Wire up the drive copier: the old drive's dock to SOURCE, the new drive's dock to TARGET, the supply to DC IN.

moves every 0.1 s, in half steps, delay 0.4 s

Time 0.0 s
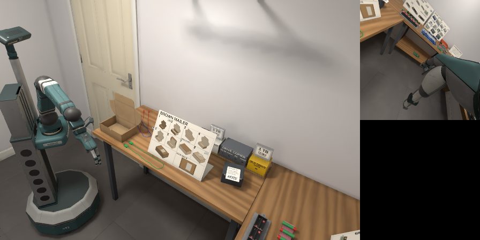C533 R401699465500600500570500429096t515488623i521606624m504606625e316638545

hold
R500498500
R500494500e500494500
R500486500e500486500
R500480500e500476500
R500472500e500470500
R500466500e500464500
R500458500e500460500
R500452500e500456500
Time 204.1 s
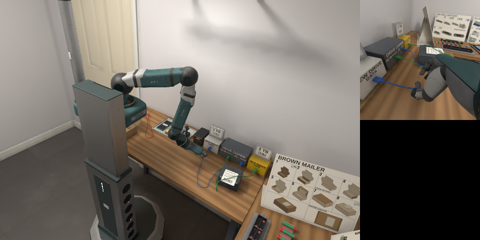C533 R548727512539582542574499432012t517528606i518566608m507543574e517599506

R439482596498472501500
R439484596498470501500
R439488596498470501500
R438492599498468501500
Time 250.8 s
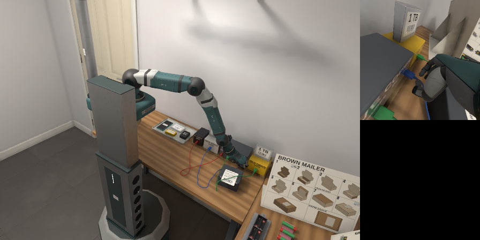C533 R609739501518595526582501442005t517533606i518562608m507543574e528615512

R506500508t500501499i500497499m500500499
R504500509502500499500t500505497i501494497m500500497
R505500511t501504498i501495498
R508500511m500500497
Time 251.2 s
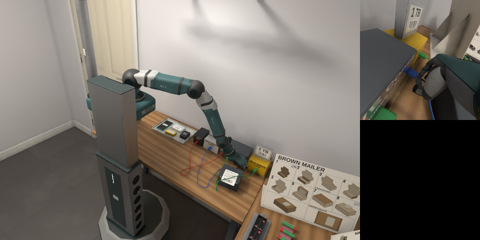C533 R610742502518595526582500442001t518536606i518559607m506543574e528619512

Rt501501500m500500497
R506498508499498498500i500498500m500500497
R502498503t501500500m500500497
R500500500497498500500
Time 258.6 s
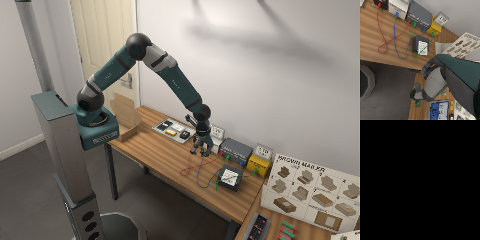C533 R533674443461588473584546529017t517524606i517569608m507543574e467555457

B500500412
B500500411
B500500410
B500500410
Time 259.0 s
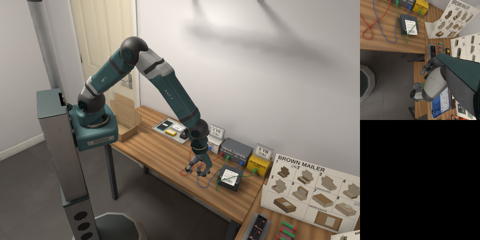C533 R526674413456588483588546510017t517524606i517569608m507543574e465555442

B500500411
B500500413
B500500415
B500500418
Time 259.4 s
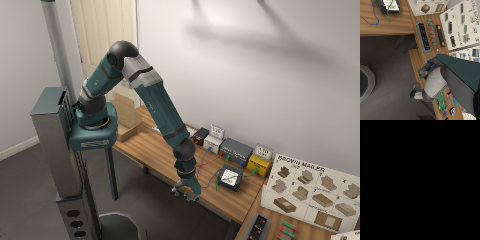C533 R513674386453588493588546490017t517524606i517569608m507543574e458555426

B500500421
B500500425
B500500431
B500500436
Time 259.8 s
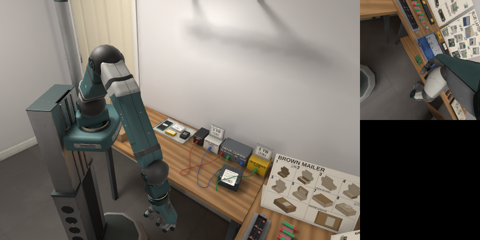C533 R488674357453588506582546466017t517524606i517569608m507543574e448555412

B500500441
B500500447
B500500454
R501500502 B500500461
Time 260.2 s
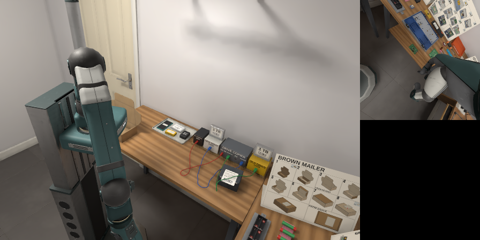C533 R467674342455588515574546451017t517524606i517569608m507543574e437555402

B500500468
B500500475
B500500483
R503500500 B500500491
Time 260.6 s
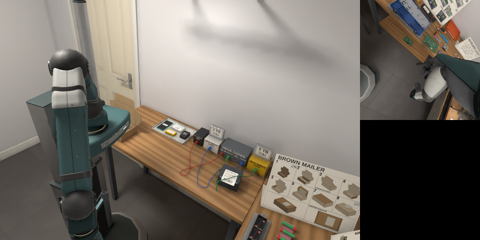C533 R445674332458588523564546439017t517524606i517569608m507543574e428555397

B502500499
B509500508
B519500517
R503500498 B529501526
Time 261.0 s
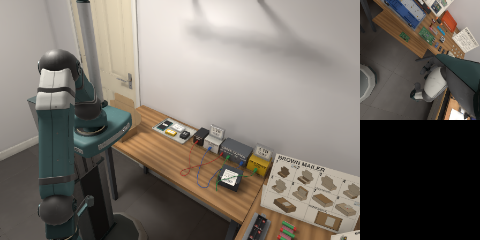C533 R436674329460588526560546434017t517524606i517569608m507543574e423555395

R506500498501498502500 B538501534
B546502541
B554502547
B561503552
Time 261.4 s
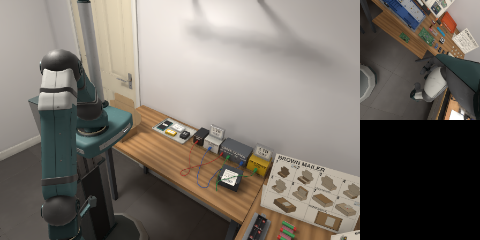C533 R440674328460588525560546435017t517524606i517569608m507543574e428555394

B566503556
B570504561
R501500502 B572504563
B573505564
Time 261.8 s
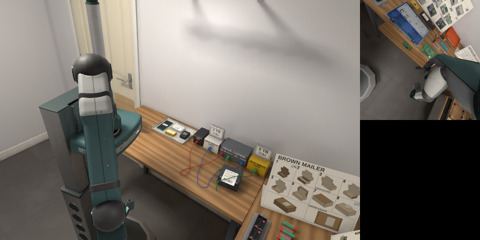C533 R467674326457588521567547442017t517524606i517569608m507543574e451555390

B573504563
B571504560
B568504557
B563504555
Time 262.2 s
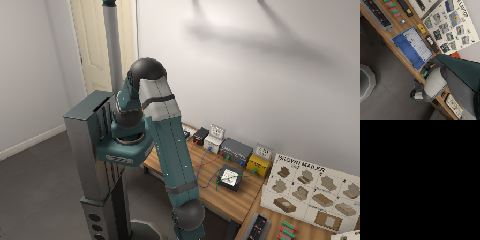C533 R519674330454588513576547455017t517524606i517569608m507543574e488555389

B556503548
B549502541
B541502535
B532502528
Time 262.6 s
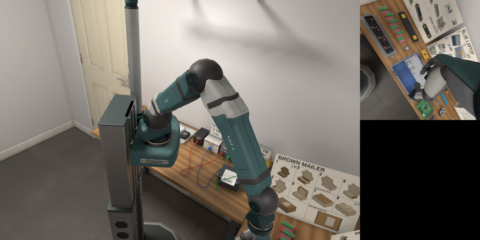C533 R562674340452588506582547468017t517524606i517569608m507543574e526555395

B523501519
R496498498 B513501508
hold
R496500498
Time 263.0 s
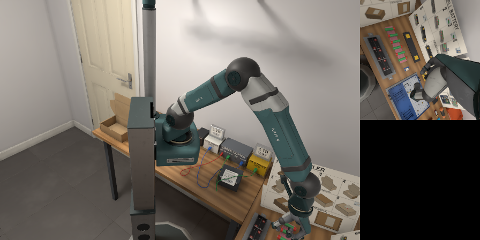C533 R597674354452588499586547479017t517524606i517569608m507543574e552555404

hold
hold
hold
hold
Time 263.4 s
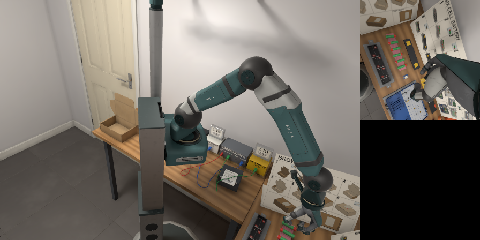C533 R609674360452588497587547483017t517524606i517569608m507543574e560555406

hold
hold
Rt500498504i499504506m499500505
Rt501489514i499515515m499503521
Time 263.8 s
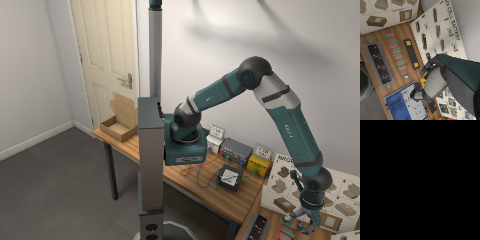C533 R609674360452588497587547483017t517524606i517569608m507543574e560555406

Rt502476517i501528516m498523542
Rt501469512i503530508m498555544
Rt500475503i505519501m499553528
Rt497486499m500536508
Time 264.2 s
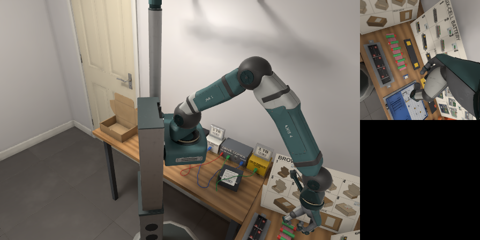C533 R609674361452588497587547483018t517524607i517570610m506543575e560555407

R499500498i502502500m500518500
Ri501501500
hold
hold
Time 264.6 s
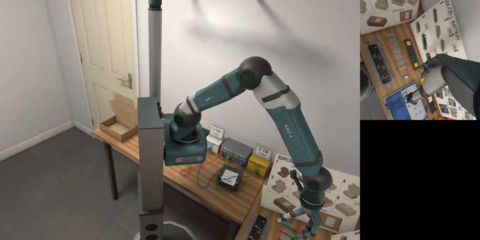C533 R609674361452588497587547483087t518493624i519603624m504588625e560555407

R525486534501482504500t500503501i500497501m500497500
R549474568502466506500t500506502i500495501m500495500
R563466588500456507500i500495501
R563466588501456509500t500507501i500498500m500495500
